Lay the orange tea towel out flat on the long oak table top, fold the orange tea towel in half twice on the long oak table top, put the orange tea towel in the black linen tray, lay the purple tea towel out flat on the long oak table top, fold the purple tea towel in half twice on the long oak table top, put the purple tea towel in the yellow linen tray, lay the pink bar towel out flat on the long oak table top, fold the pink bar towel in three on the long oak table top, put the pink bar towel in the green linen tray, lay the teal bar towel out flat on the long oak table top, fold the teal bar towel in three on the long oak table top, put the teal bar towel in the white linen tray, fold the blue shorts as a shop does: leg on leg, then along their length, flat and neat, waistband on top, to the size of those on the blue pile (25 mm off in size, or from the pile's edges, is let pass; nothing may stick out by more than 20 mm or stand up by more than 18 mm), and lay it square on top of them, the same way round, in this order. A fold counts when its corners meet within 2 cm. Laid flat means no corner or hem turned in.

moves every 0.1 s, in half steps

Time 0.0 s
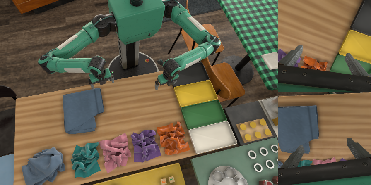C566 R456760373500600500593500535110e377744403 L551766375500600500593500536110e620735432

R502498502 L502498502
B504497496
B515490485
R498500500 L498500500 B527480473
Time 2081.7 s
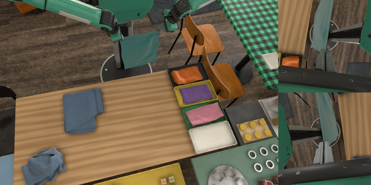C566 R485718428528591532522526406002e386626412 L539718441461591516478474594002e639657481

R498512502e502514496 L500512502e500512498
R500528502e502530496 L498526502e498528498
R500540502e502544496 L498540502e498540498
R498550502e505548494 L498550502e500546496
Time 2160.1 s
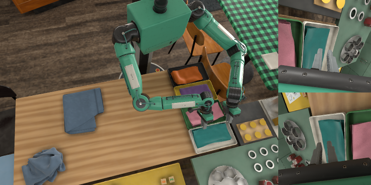C566 R612792315513584447480554582013e513763348 L654792324513584447519446418012e677760441

R499470488510502501500 L501470488510500503500
R499470488508500503500 L501472488510500503500
R501470488508500503500 L501470488508500501500
R501472488508500501500 L501472488508500501500
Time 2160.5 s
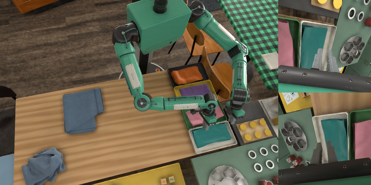C566 R613786312511588453480548585013e516759347 L655786321511587453520452415012e675756436

R499482494 L499480492
R496492498502500500500
hold
L498498502
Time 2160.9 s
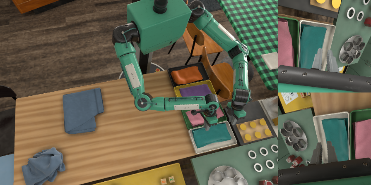C566 R613785312511588455479547586013e516757346 L655785321511588454520453414012e674755434

R498502500500500500495 L498500500502500500495
R501514490506500501500 L499512490508500501500
R504526480512500503497 L500524480512500503497
R506532477516500504500 L501532474514500503500
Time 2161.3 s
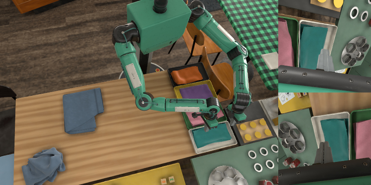C566 R614789309510591460479541589000e518758347 L655789318509591460521459411000e672754430

R508532477516500504500 L502534476516500504500
R506530478516500504500 L502532478516500504500
R504530478516500504500 L502530476516500504500
R506530478516500504500 L501530474516500504500
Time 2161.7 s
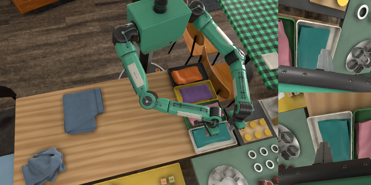C566 R616796303507596472478529593000e523757349 L656796312506596471522471407000e665753421

R504528478514500503500 L500528476514498501500
R501516488508500501500 L499518488508498501500
R498504498
hold
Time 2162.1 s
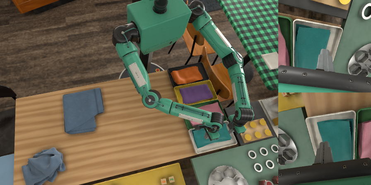C566 R616800301506597477477524594000e527755350 L657800309505597476523476406000e660752415

hold
hold
R498500500 L498498500
R496478502498500500540 L502478504498500500540
